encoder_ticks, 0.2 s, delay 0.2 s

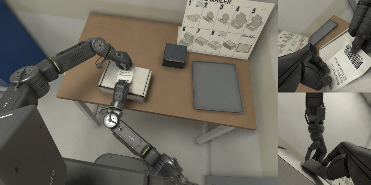R joints 12 7 -60 89 -85 -64 94, 507 21 907, 86 -7 -50, 50 -4 87, 0, tips 13 34 103, 15 42 105, 6 38 52, -9 36 47, -18 35 43. L joints 65 20 -78 58 104 -52 -58, 593 28 893, 2 -9 -100, -17 98 -9, 8, tips 13 -29 104, 18 -50 105, 4 -50 104, -10 -51 102, -23 -52 92. Torso joints 782. Base. Camera 126 -112 1652, 41 6 -91, 16 -99 1
2185,2122,1368,3056,1085,1321,3122,0,13,34,103,15,42,105,6,38,52,-9,36,47,-18,35,43,2784,2281,1164,2711,3230,1453,1384,8,13,-29,104,18,-50,105,4,-50,104,-10,-51,102,-23,-52,92,782,0,0,2048

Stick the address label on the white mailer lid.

2186,2123,1369,3054,1085,1322,3123,0,18,50,97,17,25,97,6,38,52,-9,36,47,-18,34,43,2780,2280,1165,2709,3230,1456,1379,0,14,-46,98,17,-41,102,4,-45,103,-10,-51,102,-23,-53,92,782,0,0,2048
